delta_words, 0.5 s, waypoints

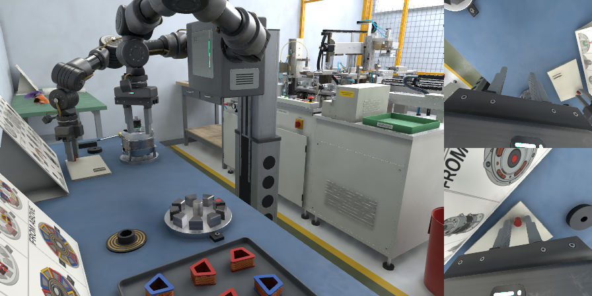R -541 363 1086, 0 100 0, 0 0 100, 30. L -239 216 887, 0 100 0, -97 0 25, 46. Base. Camera 390, 0 30 96, 100 1 0

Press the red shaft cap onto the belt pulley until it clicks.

R left 1 down 4 close 30 L right 0 tipaway 0 B500500500
